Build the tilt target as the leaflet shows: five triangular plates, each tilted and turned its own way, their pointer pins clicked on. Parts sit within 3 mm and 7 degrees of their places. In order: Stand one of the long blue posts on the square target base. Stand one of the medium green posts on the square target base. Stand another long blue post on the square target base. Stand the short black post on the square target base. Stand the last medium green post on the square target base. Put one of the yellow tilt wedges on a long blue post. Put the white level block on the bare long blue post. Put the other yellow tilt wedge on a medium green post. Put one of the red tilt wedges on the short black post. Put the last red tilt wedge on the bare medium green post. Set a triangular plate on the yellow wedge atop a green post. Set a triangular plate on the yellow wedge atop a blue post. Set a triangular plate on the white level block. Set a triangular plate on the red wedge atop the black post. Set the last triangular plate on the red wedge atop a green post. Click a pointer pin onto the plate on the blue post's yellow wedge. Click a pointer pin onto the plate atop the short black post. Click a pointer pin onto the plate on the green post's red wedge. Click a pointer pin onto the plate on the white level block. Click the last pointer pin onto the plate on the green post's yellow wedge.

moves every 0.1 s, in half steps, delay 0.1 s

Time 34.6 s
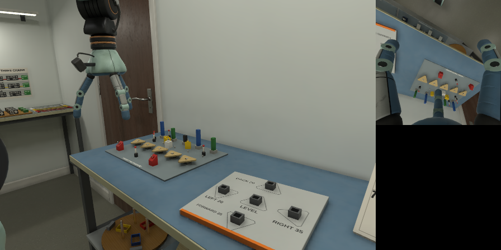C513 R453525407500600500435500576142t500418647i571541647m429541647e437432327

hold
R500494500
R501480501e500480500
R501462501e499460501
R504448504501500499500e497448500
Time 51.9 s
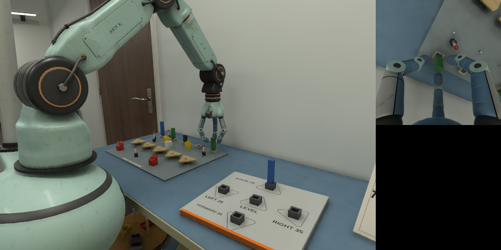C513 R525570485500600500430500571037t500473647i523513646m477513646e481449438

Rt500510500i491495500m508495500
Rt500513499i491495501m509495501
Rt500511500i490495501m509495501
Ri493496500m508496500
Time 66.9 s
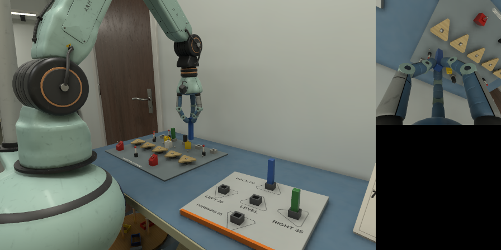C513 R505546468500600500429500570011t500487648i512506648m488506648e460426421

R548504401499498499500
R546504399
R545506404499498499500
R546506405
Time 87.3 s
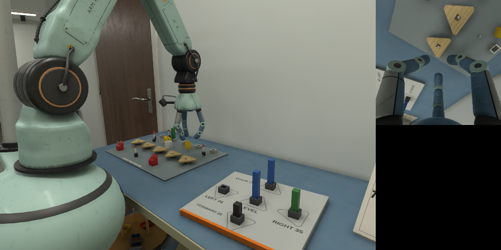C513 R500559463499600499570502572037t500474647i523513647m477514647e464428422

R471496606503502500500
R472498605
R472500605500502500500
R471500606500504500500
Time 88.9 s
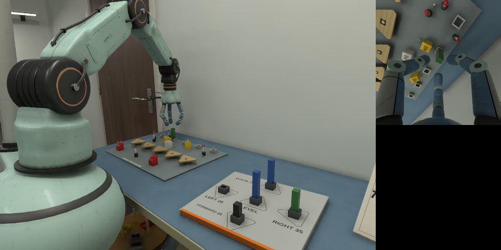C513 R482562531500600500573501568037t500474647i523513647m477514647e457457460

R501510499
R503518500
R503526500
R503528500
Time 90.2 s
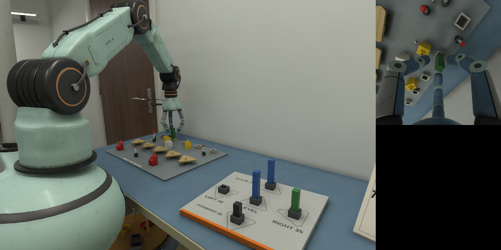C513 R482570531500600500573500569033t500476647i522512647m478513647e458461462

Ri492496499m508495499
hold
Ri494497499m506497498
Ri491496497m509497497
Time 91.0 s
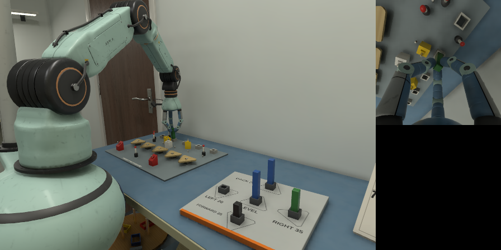C513 R482570531500600500573500569012t500486647i512505648m487505648e458461462

hold
R500498500
R500486500
R500470500
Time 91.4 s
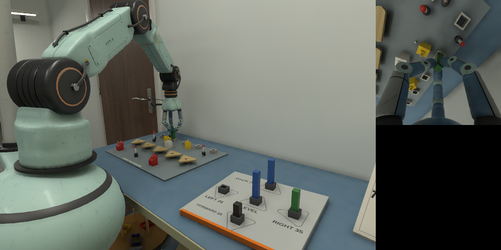C513 R482570531500600500573500569011t500486645i513505647m488506647e458461462

R499456499
R501452493
R508460472
R517472446500498500500
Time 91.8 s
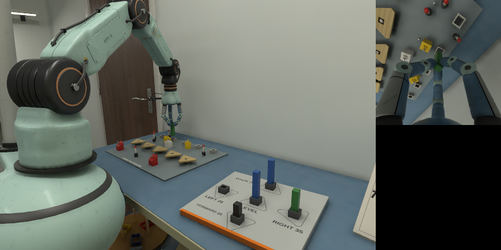C513 R482562530500600500573500569011t500486645i513505647m488506647e458456459

R526482422
R535490405
R535494397497498500500
R532496397
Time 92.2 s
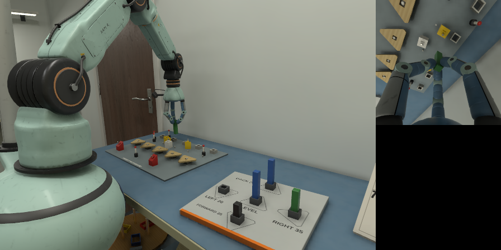C513 R487558515500600501572500569011t500486645i513505647m488506647e459445449

R532496399497498500500
R533496401497498500500
R533496404497498500500
R535496402496498501500
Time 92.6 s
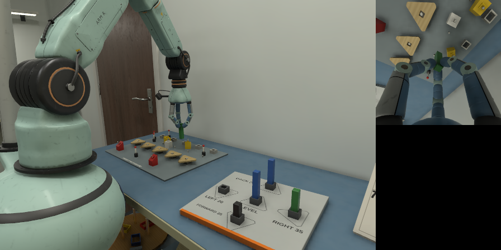C513 R494557493500600500571500570011t500486645i513505647m488506647e462436437

R535496399
R535496399497498500500
R536496398497496500500
R535494397
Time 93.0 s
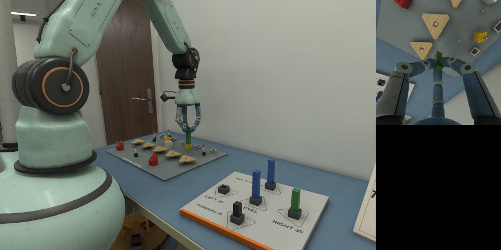C513 R502556471499600499570502571011t500486645i513505647m488506647e464430426

R533494398497498500500
R533494398497498500500
R533494398497498500500
R535496399497498500500
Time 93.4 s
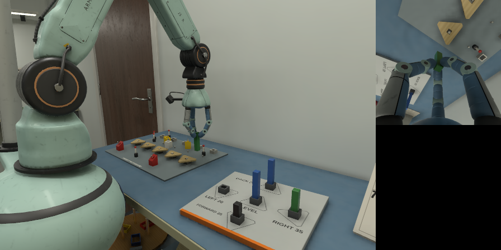C513 R509555449499600498568502573011t500486645i513505647m488506647e465426415

R535498399497498500500
R533500398497498500500
R535500397497498500500
R536502398
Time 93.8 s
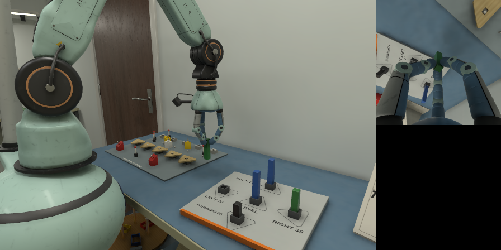C513 R516554426498600497567503574011t500486645i513505647m488506647e467424406

R533514404497498500500
R528526418
R520534446
R510534476496500499500
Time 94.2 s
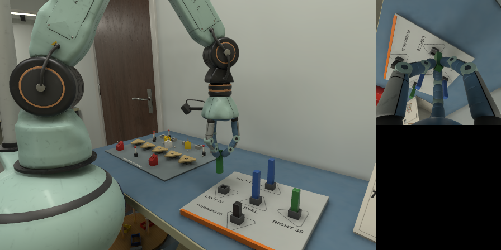C513 R523557406498600497566504575011t500486645i513505647m488506647e472425398

R504522493
hold
R500502500
hold
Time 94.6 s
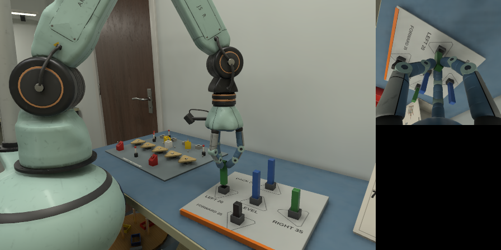C513 R524562403498600495566505575011t500486645i513505647m488506647e476427398

hold
R501502501504500501500
R500506503507498501500
R500508503
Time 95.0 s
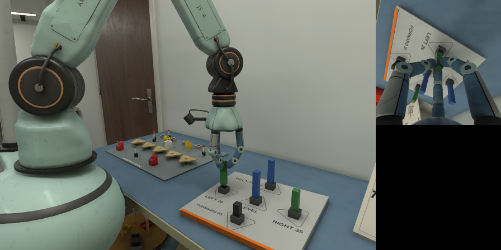C513 R524562403498600496566504575011t500486645i513505647m488506647e477428398

R500508503504498501500
R500510503
R500512500
R500516500
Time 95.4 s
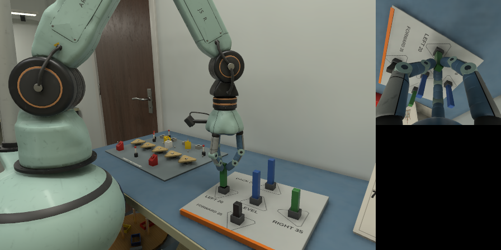C513 R524564403497600500565502576011t500486645i513505647m488506647e479429398

R499520499
R500516500
R500510500
R500506500
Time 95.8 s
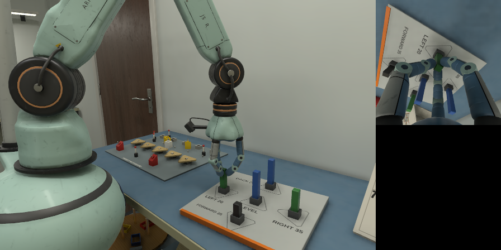C513 R524568403497600500565502576011t500486645i513505647m488506647e481430398

hold
hold
Rt500500501i498500500m501500500
Rt500499500i499500500m501500500
Rt500498500i502501500m499501500
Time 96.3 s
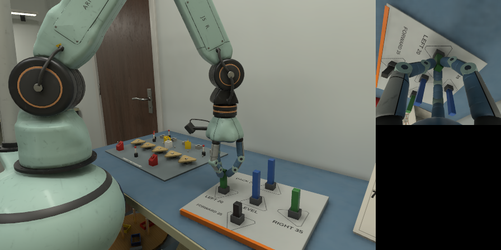C513 R524568403497600500565502576012t500486645i513505648m488506647e482431398

Rt500496499i503502499m497502499
Rt500489500i511507499m490507499
Rt500491501i511508499m489508499
Rt500494501i507506499m492506500
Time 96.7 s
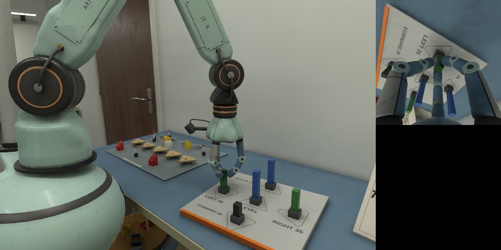C513 R524569403497600500565502576021t500481645i517507647m484508646e482431398

Rt500495501i503504500m495503500
R500488500t500493501i504503500m495503501
R500474503
R496466510
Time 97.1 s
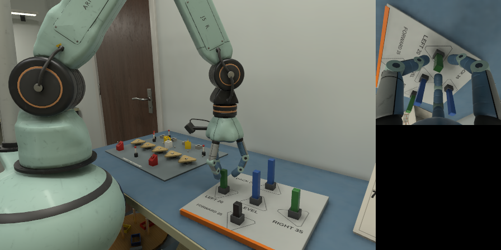C513 R524568403497600500565502576041t500472646i525514647m475514646e481430398

R494464523i501501500m499501500
R487474547500496500500
R482488572500490500500
R478498591500486500500
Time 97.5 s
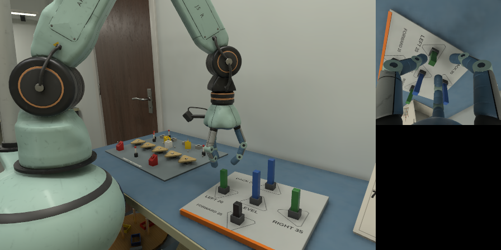C513 R522561409498600499564502577047t500469647i528516647m472516647e475427400

R475502599501482499500
R474504601503480500500
R476506603503480500500
R476510603503480500500
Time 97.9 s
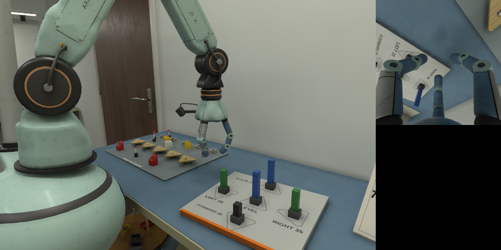C513 R517561429498600499554502584047t500469647i528516647m472516647e472427409

R474510603501482501500
R475506602501482499500
R475506602501480499500
R475506602503480500500
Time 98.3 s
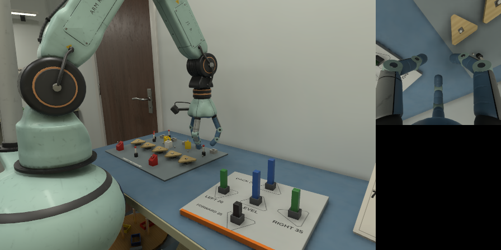C513 R512563451499600499542502591047t500469647i528516647m472516647e471431420

R475506602503480500500
R475504602503480500500
R474504601503482500500
R474506601501482499500
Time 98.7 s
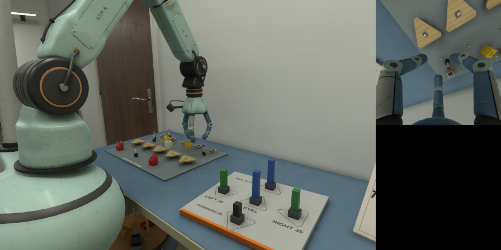C513 R507564474499600499527501596047t500469647i528516647m472516647e469436431

R474508601501482499500
R476512595501484501500
R479516584501488501500
R486522557
